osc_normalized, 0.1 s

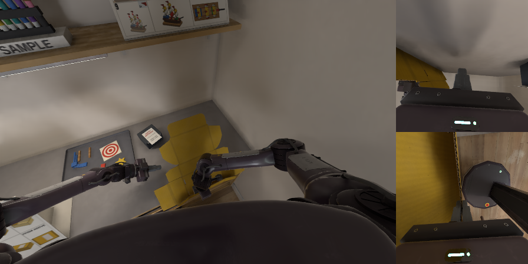R 276 -52 815, 0 0 -100, -96 -28 0, 3. L 426 171 857, 22 -79 -58, 96 28 0, 0. Base. Head -9 54. Camera 123 -9 1588, 57 -9 -81, -15 -99 0

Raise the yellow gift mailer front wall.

[0.000, 0.000, 0.000, 0.000, 0.000, 0.000, 1.00, 0.000, 0.000, 0.000, 0.000, 0.000, 0.000, 1.00, 0.000, 0.000, 0.000, 0.000, 0.000]
